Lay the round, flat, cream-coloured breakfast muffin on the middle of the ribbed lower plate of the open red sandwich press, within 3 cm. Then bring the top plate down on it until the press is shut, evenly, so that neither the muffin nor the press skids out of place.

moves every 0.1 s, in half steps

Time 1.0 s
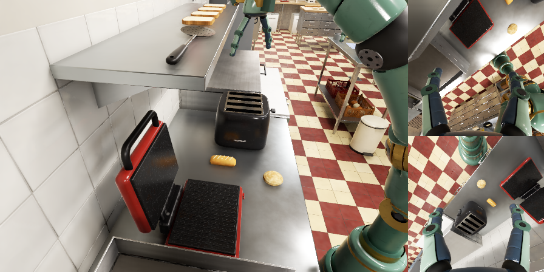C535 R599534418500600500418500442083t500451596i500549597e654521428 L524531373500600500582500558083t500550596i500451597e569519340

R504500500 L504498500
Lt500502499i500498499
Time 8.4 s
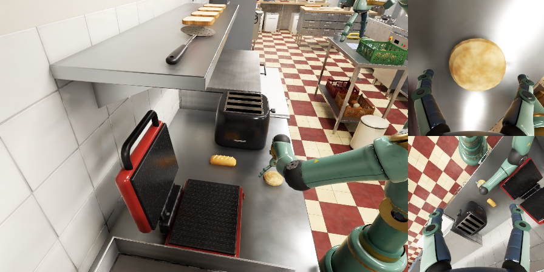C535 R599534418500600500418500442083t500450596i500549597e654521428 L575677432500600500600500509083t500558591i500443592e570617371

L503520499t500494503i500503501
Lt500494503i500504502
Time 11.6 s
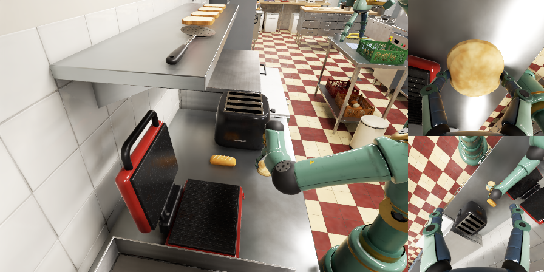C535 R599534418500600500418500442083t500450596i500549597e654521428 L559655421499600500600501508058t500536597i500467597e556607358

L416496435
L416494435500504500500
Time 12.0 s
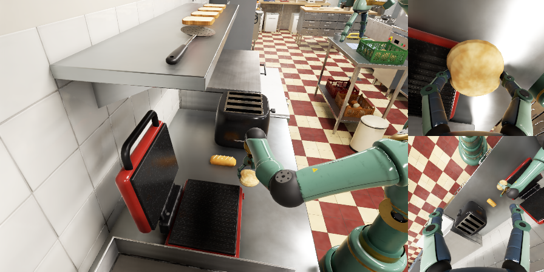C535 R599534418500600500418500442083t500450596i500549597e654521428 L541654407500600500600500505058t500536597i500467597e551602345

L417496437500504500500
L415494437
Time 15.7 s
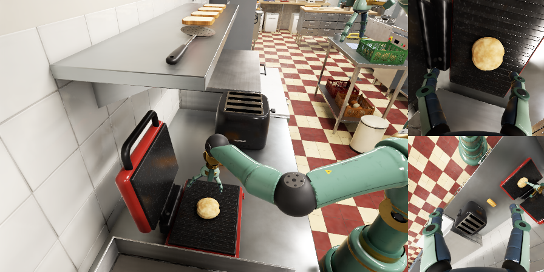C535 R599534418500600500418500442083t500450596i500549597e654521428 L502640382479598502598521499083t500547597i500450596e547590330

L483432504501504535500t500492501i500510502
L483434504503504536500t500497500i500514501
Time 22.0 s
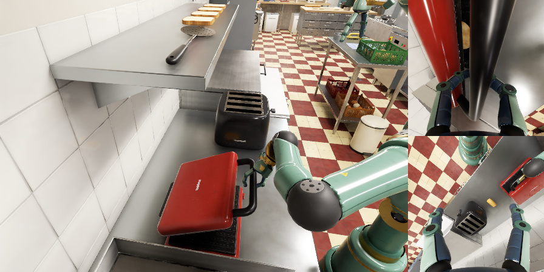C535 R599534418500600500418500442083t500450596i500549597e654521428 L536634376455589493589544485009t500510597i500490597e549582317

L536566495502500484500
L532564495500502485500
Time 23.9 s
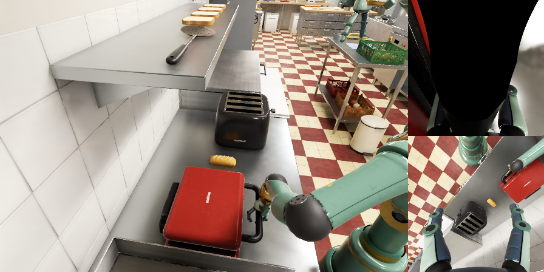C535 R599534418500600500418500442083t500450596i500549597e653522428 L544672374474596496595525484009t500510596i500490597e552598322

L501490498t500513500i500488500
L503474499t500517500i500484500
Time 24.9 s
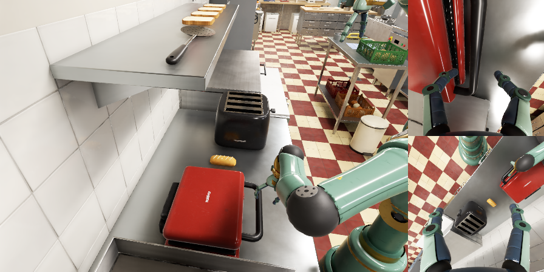C535 R599534418500600500418500442083t500450596i500549597e654521428 L551644375474597495596525484054t500533597i500468597e550586318

L518440503
L514452501i500491499
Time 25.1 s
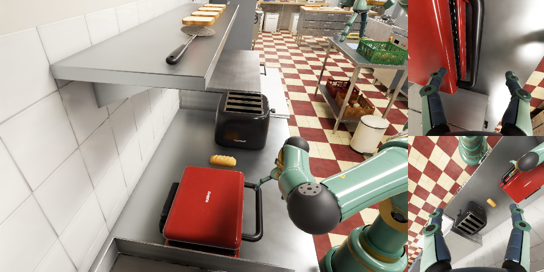C535 R599534418500600500418500442083t500450596i500549597e654521428 L552638376474597495596525484083t500548597i500454597e549584317

L511472500
hold
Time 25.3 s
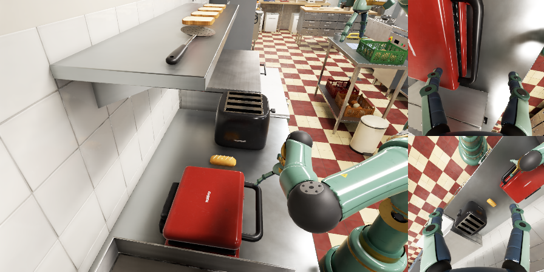C535 R599534418500600500418500442083t500450596i500549597e654521428 L553634376474597495596525484083t500550596i500451597e549583317

hold
hold
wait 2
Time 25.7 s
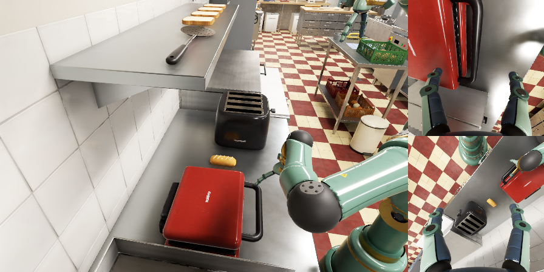C535 R599534418500600500418500442083t500450596i500549597e654521428 L553634376474597495596525484083t500550596i500451596e549583317

L500500500
hold
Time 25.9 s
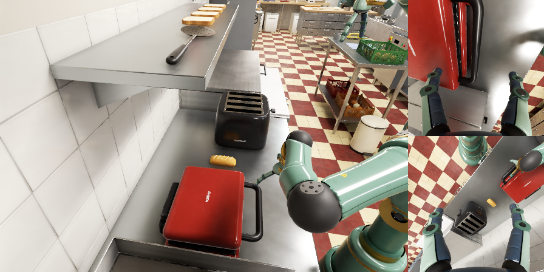C535 R599534418500600500418500442083t500450596i500549597e654521428 L553634376474597495596525484083t500550596i500451596e549583317

L502500501
hold
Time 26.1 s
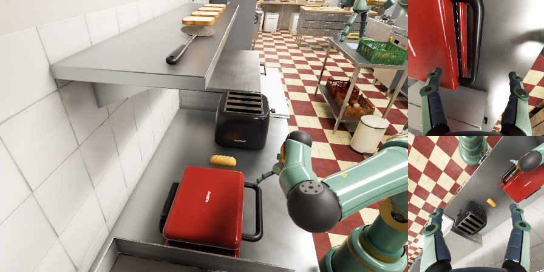C535 R599534418500600500418500442083t500450596i500549597e654521428 L553635376474597495596525484083t500550596i500451596e549583317

hold
hold
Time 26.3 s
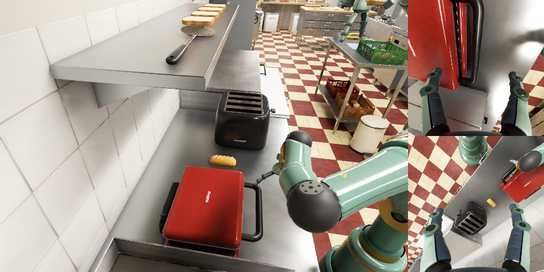C535 R599534418500600500418500442083t500450596i500549597e654521428 L553635376474597495596525484083t500550596i500451596e549583317

hold
hold
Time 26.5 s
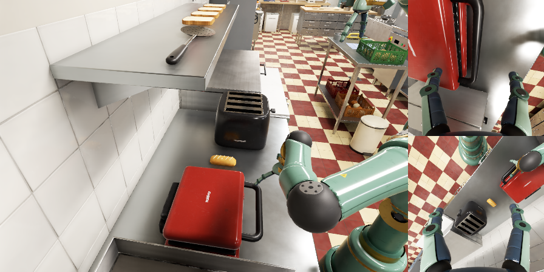C535 R599534418500600500418500442083t500450596i500549597e654521428 L553635376474597495596525484083t500550596i500451596e549583317

hold
hold
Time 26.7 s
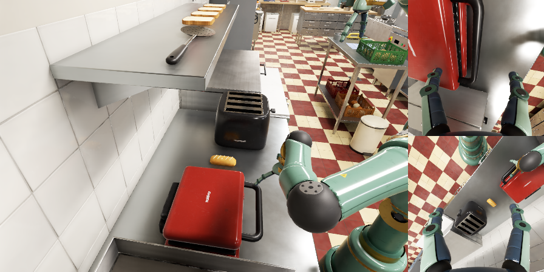C535 R599534418500600500418500442083t500450596i500549597e654521428 L553635376474597495596525484083t500550596i500451596e549583317

done
